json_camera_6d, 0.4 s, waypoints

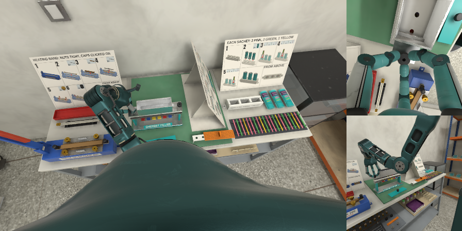R -211 -30 763, 16 42 90, -10 91 -41, 19, tips 0 -18 151, 15 9 151, -16 9 150. Base. Head -7 62. Camera 824, 0 -47 -88
{"arm": {"position": [-0.211, -0.030, 0.763], "rotation": [0.983, 0.028, -0.184, -0.101, 0.909, -0.405], "gripper": 0.019, "thumb": [0.000, -0.018, 0.151], "index": [0.015, 0.009, 0.151], "middle": [-0.016, 0.009, 0.150]}, "base": [0.000, 0.000, 0.000], "head": [-0.121, 1.082]}

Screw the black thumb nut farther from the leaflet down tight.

{"arm": {"position": [-0.212, -0.030, 0.764], "rotation": [0.812, 0.426, -0.400, -0.561, 0.761, -0.327], "gripper": 0.000, "thumb": [0.000, 0.005, 0.138], "index": [-0.013, -0.007, 0.131], "middle": [0.011, -0.006, 0.132]}, "base": [0.000, 0.000, 0.000], "head": [-0.121, 1.082]}
